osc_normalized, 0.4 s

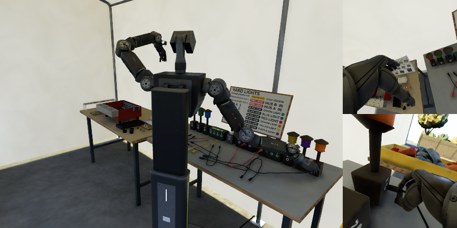R 222 -777 854, 33 -34 -88, -51 -85 14, 0, tips 13 33 89, 17 41 90, 6 38 52, -9 35 48, -18 34 43. L 475 305 1466, 0 0 -100, -100 0 0, 81, tips 13 10 103, 18 -89 104, 3 -90 105, -11 -90 102, -24 -88 86. Base. Camera -1210 -463 1570, 89 37 -28, 38 -92 0

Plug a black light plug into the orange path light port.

[0.031, -0.015, -0.005, 0.000, 0.000, 0.000, 1.00, 0.004, 0.011, 0.004, 0.002, -0.014, -0.001, 0.000, 0.000, 0.000, 0.000, 0.000, 0.000, -0.002, 0.006, -0.005, 0.007, -0.005, -0.001, 0.000, 0.000, 0.000, -1.00, 0.000, 0.000, 0.000, 0.000, 0.000, 0.000, 0.000, 0.000, 0.000, 0.000, 0.000, 0.000, 0.000, 0.000, 0.000, 0.000, 0.000, 0.000]
